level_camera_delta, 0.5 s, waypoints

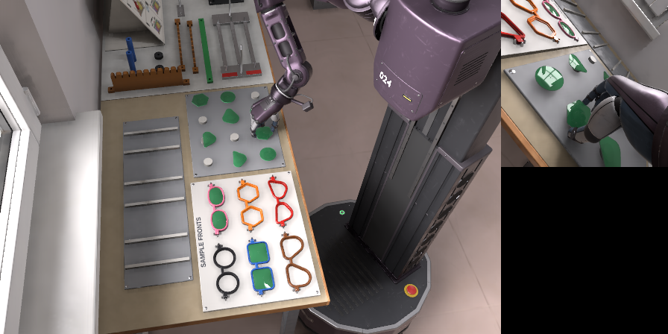R 43 1104 902, -2 100 -1, -91 -2 -40, 28, tips 12 11 105, 12 67 105, 6 37 61, -8 34 55, -18 33 49. Base. Camera 1119, 0 82 58, 100 -1 0

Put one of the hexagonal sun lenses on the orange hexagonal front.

R500494499500500500485t500504500i500497500m500500499r500500498l500500499 B500500500
